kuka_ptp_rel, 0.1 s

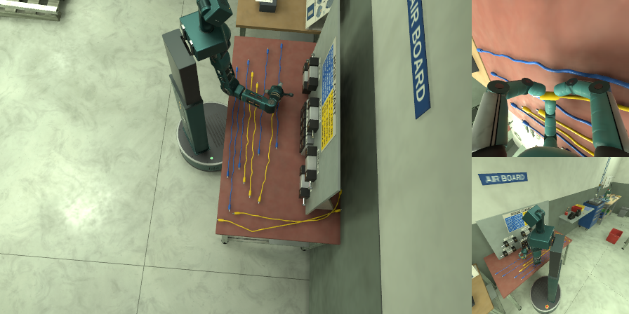R joints 55 7 91 72 -98 114, 395 -140 28, 28 49 -82, -79 -37 -49, 17, tips 0 -17 135, 13 8 136, -15 9 137. Torso joints 702. Base. Camera -346 -1001 2122, 15 26 -95, 90 -43 3

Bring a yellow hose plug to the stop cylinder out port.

PTP_REL {A1 0.25, A2 0.14, A3 -0.57, A4 0.56, A5 -0.11, A6 -0.24}
GRIP(2.2)
